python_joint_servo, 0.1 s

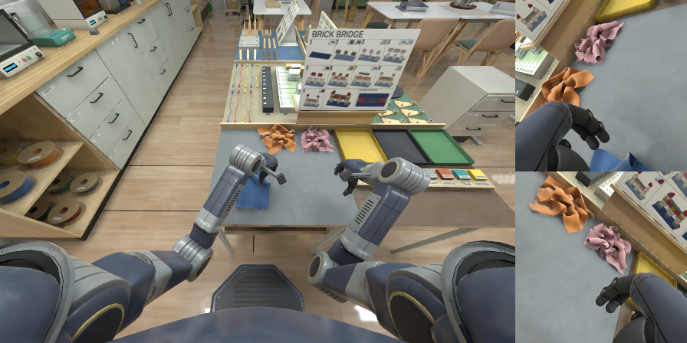R joints -7 16 36 119 9 -99 -26, 431 -303 124, 0 1 -100, 100 0 0, 70, tips 15 4 124, 24 89 125, 6 89 125, -10 40 66, -21 39 60. L joints -18 25 -15 94 4 -81 -1, 485 -35 82, 2 5 -100, -83 56 1, 44, tips 15 -18 124, 24 -76 125, 6 -77 125, -10 -40 66, -21 -39 60. Torso joints 534. Base. Head 0 54. Camera 106 -1 645, 58 0 -81, 0 -100 0
right.servo_j([-0.129, 0.272, 0.631, 2.073, 0.159, -1.722, -0.461])
right.gripper.move(0.070)
right.move_thumb(0.015, 0.004, 0.124)
right.move_index(0.024, 0.089, 0.125)
right.move_middle(0.006, 0.089, 0.125)
right.move_ring(-0.010, 0.040, 0.066)
right.move_little(-0.021, 0.039, 0.060)
left.servo_j([-0.320, 0.437, -0.255, 1.636, 0.076, -1.421, -0.013])
left.gripper.move(0.044)
left.move_thumb(0.015, -0.018, 0.124)
left.move_index(0.024, -0.076, 0.125)
left.move_middle(0.006, -0.077, 0.125)
left.move_ring(-0.010, -0.040, 0.066)
left.move_little(-0.021, -0.039, 0.060)
torso.move(0.534)
base.move(0.000, 0.000, 0.000)
head.move(0.001, 0.949)

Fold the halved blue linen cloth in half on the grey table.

right.move_index(0.024, 0.090, 0.125)
left.servo_j([-0.332, 0.411, -0.240, 1.641, 0.023, -1.400, 0.104])
left.move_thumb(0.015, -0.017, 0.124)
